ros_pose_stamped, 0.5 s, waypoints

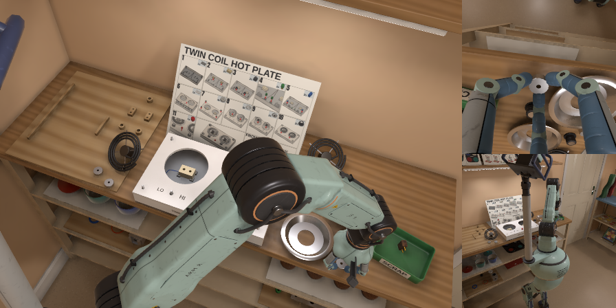R 308 -387 46, 1 0 -100, 38 92 0, 21, tips 0 -19 146, 16 9 146, -16 9 146. Base. Camera -177 -218 1030, 57 17 -80, 35 -94 5
pose: {position: {x: 0.3081, y: -0.3871, z: 0.0459}, orientation: {x: 0.194, y: 0.981, z: -0.001, w: 0.004}}
gripper: {position: 0.0212}
thumb: {thumb_x: 0.0000, thumb_y: -0.0190, thumb_z: 0.1458}
index: {index_x: 0.0160, index_y: 0.0090, index_z: 0.1461}
middle: {middle_x: -0.0160, middle_y: 0.0091, middle_z: 0.1461}
base: {forward: 0.0000, left: 0.0000, turn_left: 0.000}

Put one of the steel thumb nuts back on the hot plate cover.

pose: {position: {x: 0.3129, y: -0.2807, z: 0.0773}, orientation: {x: -0.067, y: 0.998, z: -0.002, w: 0.000}}
gripper: {position: 0.0067}
thumb: {thumb_x: 0.0000, thumb_y: -0.0041, thumb_z: 0.1388}
index: {index_x: -0.0030, index_y: -0.0019, index_z: 0.1351}
middle: {middle_x: 0.0020, middle_y: -0.0018, middle_z: 0.1351}
base: {forward: 0.0000, left: 0.0001, turn_left: 0.000}
